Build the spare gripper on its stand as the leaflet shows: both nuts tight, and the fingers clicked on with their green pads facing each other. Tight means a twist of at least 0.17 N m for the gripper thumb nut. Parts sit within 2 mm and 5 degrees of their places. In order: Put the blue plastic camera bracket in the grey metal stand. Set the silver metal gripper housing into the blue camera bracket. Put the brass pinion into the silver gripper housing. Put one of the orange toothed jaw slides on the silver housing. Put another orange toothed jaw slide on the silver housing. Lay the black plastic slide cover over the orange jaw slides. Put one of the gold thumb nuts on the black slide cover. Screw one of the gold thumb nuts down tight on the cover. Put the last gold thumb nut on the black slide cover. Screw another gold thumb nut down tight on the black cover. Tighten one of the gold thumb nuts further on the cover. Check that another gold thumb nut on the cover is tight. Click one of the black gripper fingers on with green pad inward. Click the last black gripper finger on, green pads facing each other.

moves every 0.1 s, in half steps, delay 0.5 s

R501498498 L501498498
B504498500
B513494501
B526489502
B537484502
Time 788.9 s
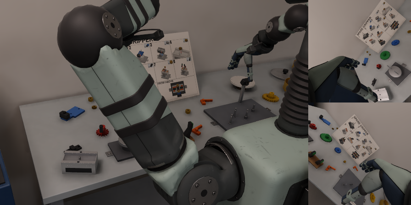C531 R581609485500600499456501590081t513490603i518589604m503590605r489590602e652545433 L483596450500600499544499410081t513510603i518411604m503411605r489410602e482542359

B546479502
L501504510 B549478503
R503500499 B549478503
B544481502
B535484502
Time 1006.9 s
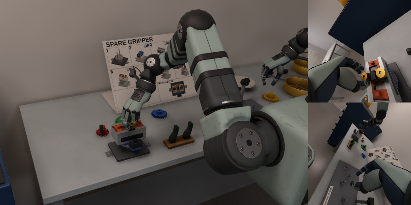C531 R620630513500600500400500496010t512523604i512556605m505537562r492534555e695572471 L494648462500600500545500589028t513481604i520440605m506441606r491466555e531561435

hold
L499500497498504499500t500497500i500503500m500504500
L499500497500508500500t500496500i500505500m500506500
L499500497500508500500t500496500i500505500m500506500
L500500496500510500500t500496500i500505500m500506499
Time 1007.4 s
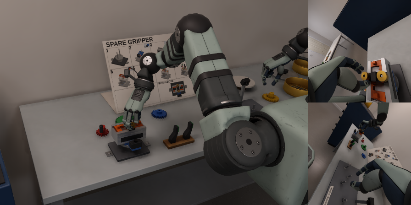C531 R620630513500600500400500496010t512523604i512556605m505537562r492534555e695572471 L494648461500600500541500591028t513481604i520440605m506441606r491466555e531562436

L499500497500514500500t500499500i500505500m500506499
L499500497500522500500t500501500i500505500m500503500
L498498496502554501500t500498500i500501500m499501500
L498500496502586501500t500493499i500502499m499502499r500500499
L499498497502602501500t501490498m500503498r500500497
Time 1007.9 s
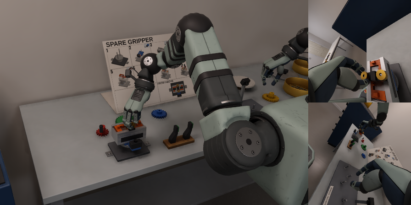C531 R620630513500600500400500496010t512523604i512556605m505537562r492534555e695572471 L494648462500600500546500589019t513478604i520446605m506447606r491466555e531561435

L499498497500606500500t500490497i499503499
L497500498500606500500t500490497i499504499m500504498
L497500498503604499500t499490497i499505498m500505498r500500498
L497500498503604499500r500500498
L497500498502604501500r500500498
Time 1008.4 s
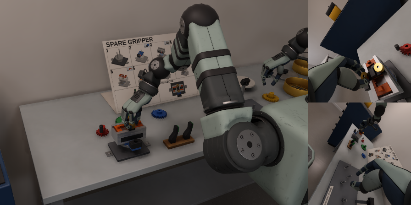C531 R620630513500600499400500496010t512523604i512556605m505537562r492534555e695572471 L494649461500600500582500558016t513477605i520448605m505449605r491466555e533555431

L498500499502604501500r500500498
L500500500500604500500e422498420
L500500500500600500500t498492498i500503499r500499498e440504436
L500500500502600501500m500504498e438516444
L500500500503604499500t498491498i499504499r500499498
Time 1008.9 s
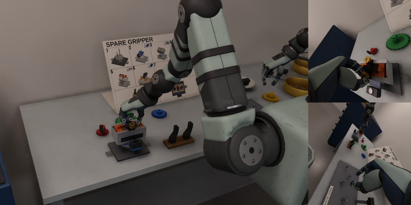C531 R620630513500600500400500496010t512523604i512556605m505537562r492534555e694572471 L493648461500600500591500458015t514476604i520448605m506449605r491466551e526542412

L500498500503608499500t499490497m499505498
L503500499502606501500t499491498m500504499r500499499
L503500499502604501500t499490497
L503500499502606501500m500504499
L501500498502606501500t499489497r500499500
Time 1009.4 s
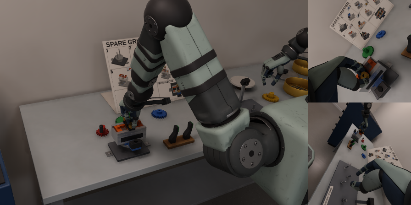C531 R620630513500600500400500496010t512523604i512556605m505537562r492534555e694572471 L493649462500600499520499402015t513476604i520448605m506449605r491465548e508545394

L501498498502604501500
L501498498501606503500
L501498498501606503500
L503498499499606502500
L504498498499604502500
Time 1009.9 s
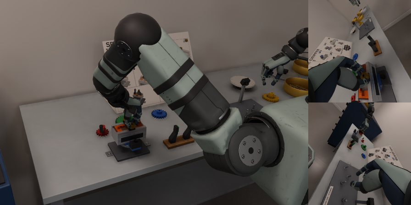C531 R619630513500600500400500496010t512523604i512556605m505537562r492534555e694572471 L493649462501600500431501428015t513476604i520448605m505449605r491464547e497555397

L502498497500602500500
L502498497500570500500t499493498
L502498497500530500500t499495499i500504499m500505498
hold
L502498497m500504498
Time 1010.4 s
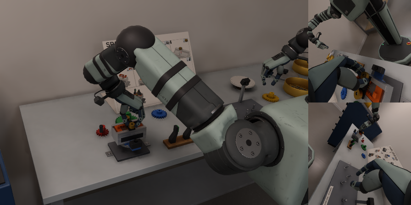C531 R619630513500600500400500496010t512523604i512556605m505537562r492534555e695572471 L494649462500600500400500507015t513475604i520447605m505448606r491464547e497564411

Lt499493498i499503499
hold
hold
hold
hold
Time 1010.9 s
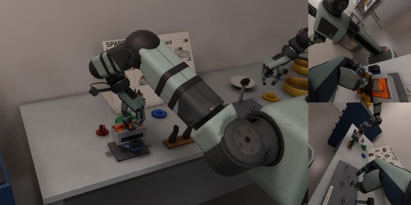C531 R620630513500600500400500496010t512523604i512556605m505537562r492534555e695572471 L494649462501600500411501546016t513476604i520448605m505449605r491464547e500569420

L504496498
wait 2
Lt498491497m500504498
Lt498492498
Lt499495499i500502500m500502499
L501496498500496500500t500499500i500501500m500501500
L501496498500490500500t500501500i500499500m500499500
L501496498502488501500m500499500
L502498497500472500500t500501500i500499500m500499500
L500500496500438500500t500501500i500498500m500498500
L499500497500408500500t500504500i500496500m500495500
L499498497498396499500t500504500i500496500m500496500e481464428
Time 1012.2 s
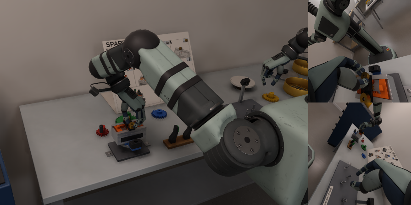C531 R619630513500600500400500496010t512523604i512556605m505537562r492534555e695572471 L494648462501600500410501543017t513478604i520447605m505448605r491464547e500568420

L499498497499394497500t500503500i500497500m500497500
L501500498501394498500t500500499i500498500m500496500r500501504
L500500500500396500500t500499500i500498500r500502505
L500498500500396500500r500502506
L500498500500394500500
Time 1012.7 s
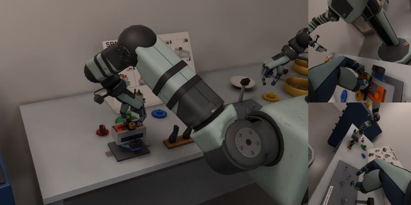C531 R619630513500600500400500496010t512523604i512556605m505537562r492534555e695572471 L494648462500600499401500483025t513482604i520443605m505444605r491464547e497562408

L498498499500394500500r500501503
L497498498498394499500
L494500499497392501500
L489500498499394502500m498506499
L481502496498394503500m497507498e564476557
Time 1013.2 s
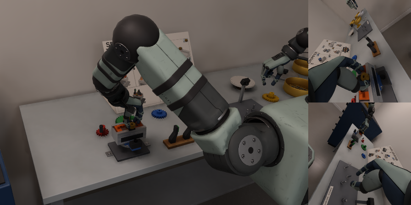C531 R619630513500600500400500496010t512523604i512556605m505537562r492534555e695572471 L494648462501600500459500409029t513482604i520441605m505440605r491466553e499551392

L476502493498398503500m495509498e557490565
L472502485498396503500m494509497e573494581
L467500480495392504500m492509497e585502591
L478502482497390501500m495505498
L499500497499390502500m500498501
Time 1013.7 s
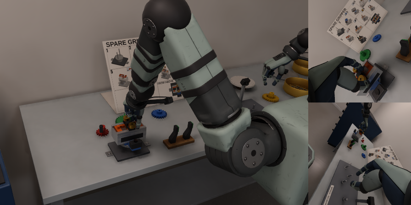C531 R621630514500600499400500496010t512523604i512556605m505537562r492534555e695572471 L497648463502600500549499413031t513482604i520441605m510436606r491467555e513543399

L508498502497390501500m501496501
L510498503498390499500t500499500m501496501
L504502500498392499500
L499504497498392499500
L499502495498392499500r500500501
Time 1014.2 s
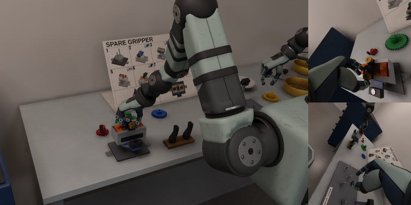C531 R618630513501600500400501496010t512523604i512556605m505537562r492534555e694572471 L492648461501600501598499479027t513482604i520441605m504444604r491467555e527543414

L502502497501402498500
L504502498501440498500
L502500497500478500500
hold
hold
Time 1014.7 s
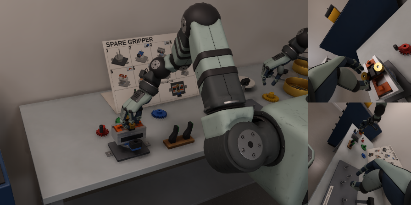C531 R620630513500600500400500496010t512523604i512556605m505537562r492534555e694572471 L493648462500600500571500571028t512481604i520441605m505440605r491467555e533554430

hold
hold
hold
hold
hold
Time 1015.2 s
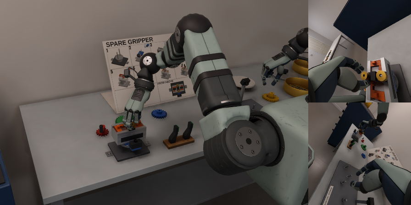C531 R620630513500600500400500496010t512523604i512556605m505537562r492534555e695572471 L494648462500600500540500592028t512481604i520441605m505440605r491467556e531562436

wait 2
L498502496500504500500t500496500i500503500m500503500
L498502496500508500500t500495500i500504500m500504500
L500500496500508500500t500495500i500504500m500504500
L500498496500510500500t500495500i500504500m500504500
L499498497500514500500t500501500i500504500m500504500
L499500497500522500500i500504500m500504500
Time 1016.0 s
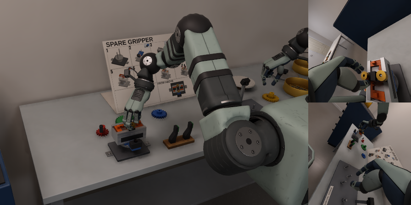C531 R620630513500600500400500496010t512523604i512556605m505537562r492534555e695572471 L494648462500600500541500591028t512481604i520441605m505440605r491467556e531562436

L498500496500554500500m500504500
L498500496500586500500i500499500m500504501
L499498497503604499500t500494499i500501500m501500500r500500499
L499498497503604499500t501490498i499504499m500501499r500500498
L497500498502606501500t501487496i499506498m500503497r500500497
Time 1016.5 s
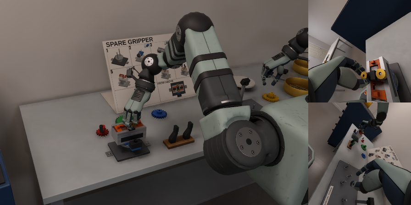C531 R620630513500600500400500496010t512523604i512556605m505537562r492534555e695572471 L494649462500600500550500586019t513478605i520447605m505447605r491467556e532560435

L496500500502604501500t500489497i499507498m500504498
L497500501503604499500t500489497i499508498m500504498r500500498
L497500501503604499500r500500498
L499500502502604501500i499506498r500500498
L501502503502604501500e425498422
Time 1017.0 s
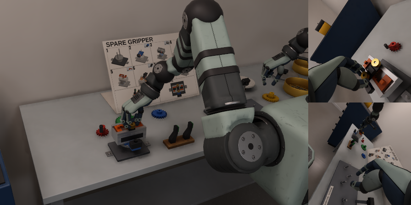C531 R620630513500600500400500496010t512523604i512556605m505537562r492534555e695572471 L494649461501600499597500522016t513476604i520447606m505449605r491467554e533547423

L502502501500600500500i500506498m500503499r500500498e441506436
L502500501500600500500e436516443
L503500502500602500500t500490498i500505499m500502500r500499498
L503500499503606499500t501492499m500501500r500499498
L503500499503608499500t502490498m500501500
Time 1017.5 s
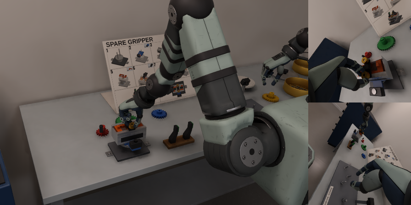C531 R619630513500600500400500496010t512523604i512556605m505537562r492534555e694572471 L493649461500600500575500434014t513476604i519448605m505450604r491466551e518542404

L503500499502608501500t502489497i499506498r500499499
L505500499502606501500t501488497i499507498m500502500r500499499
L505500499502606501500r500499499
L504500498502606501500r500499499e480546553
L502500497501606503500m500503499
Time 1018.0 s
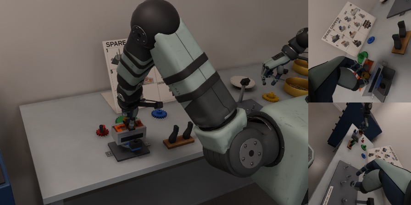C531 R619630513500600500400500496010t512523604i512556605m505537562r492534555e694572471 L493649462501600500492500400015t512476605i520448606m505450604r491466548e502549392

L503498495499604502500
L503498495499604502500
L503500495500604500500
L501498494500602500500t502489497i498508497
L501498494500572500500
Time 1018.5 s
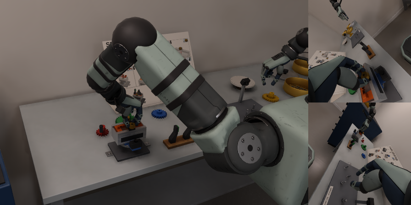C531 R619630513500600500400500496010t512523604i512556605m505537562r492534555e695572471 L493649462500600501413501451014t512476605i521448606m505450605r491464547e496559403

L501500494499530502500t501491498i498507498m500502499
Lt499492498i499507498
Lt499491497
Lt499489497i499508498
Lm500502499
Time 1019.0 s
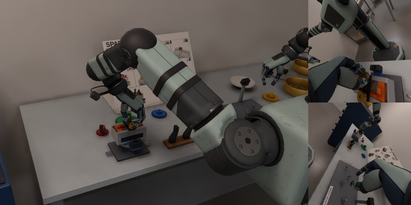C531 R620630513500600500400500496010t512523604i512556605m505537562r492534555e695572471 L494649462501600500406500534015t513476605i520448606m505450605r491464547e499567418

Lt499490497i499507498
L499498495500496500500t500496499i500503499m500501500
L499498495500492500500t500501500i500499500m500499500
L499496495500488500500
L499496495500482500500t500501500i500499500m500499500
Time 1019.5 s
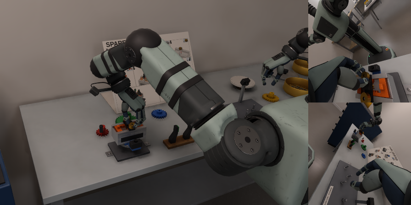C531 R620630513500600500400500496010t512523604i512556605m505537562r492534555e695572471 L494649462500600500411500547015t514476605i520448606m505450605r491464547e501568421

L500498496500454500500t501501500i500499500m500499500
L499500497499418497500t501502500i500498500m500498500
L499500497499398497500t501506500i500493500m500492500r500501502
L499498497500394500500t499505500i500494500r500501504
L500498500500394500500t499502500i500496499r500501504e494460429
L500498500500394500500t499499500i500499499r500501505
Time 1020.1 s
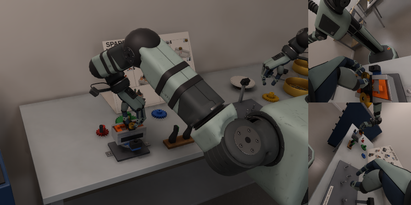C531 R620630513500600500400500496010t512523604i512556605m505537562r492534555e695572471 L494648462500600500407500536019t513478605i520446606m505448605r491464547e500566417

L500498500500394500500r500501504
L500498500500394500500m501500500r500501504
L500500500500396500500
L498500499500394500500
L497500498500394500500
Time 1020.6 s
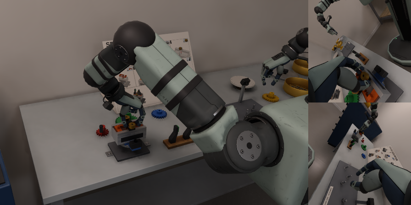C531 R619630513500600500400500496010t512523604i512556605m505537562r492534555e695572471 L494649462500600500411500455030t513483605i520440606m505440605r491465550e497558403

L490500497499392502500m498504499
L484500495497396501500m497506499e566470554
L478502494499396502500m496508498e555484556
L473502491498396503500m494509498e563494570
L470502484495392504500m493509497e582498589
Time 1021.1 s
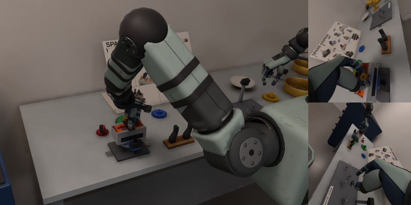C531 R620630513500600500400500496010t512523604i512556605m505537562r492534555e695572471 L494648462501600499486500401031t513481605i520440605m507437606r491466555e502549391

L465502477492388505500m492509497
L491502492500392500500m497502500
L503500499500390500500m500497501
L510498503497392501500
L508500502498392499500t501498500m501497501
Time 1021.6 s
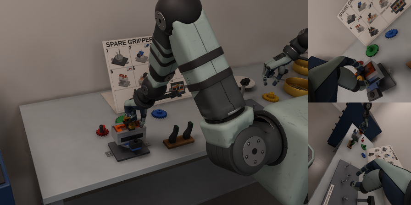C531 R621630514500600499400500497010t512523604i512556605m505537562r492534555e695572471 L498648465503600501569499428030t513481605i520442605m512437606r491466555e517542403

L504502500498392499500
L499504497498392499500
L500502496498394499500
L502502497501418498500
L504500498501460498500
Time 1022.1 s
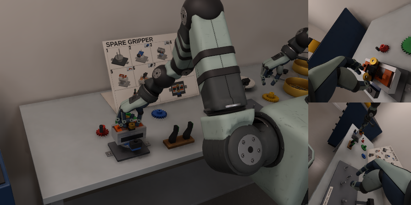C531 R620630513500600500400500496010t512523604i512556605m505537562r492534555e694572471 L493648461500600500596500528029t513482605i520440605m505442605r491466555e533550426

Lt500501500
hold
hold
L499502497500500500500
hold
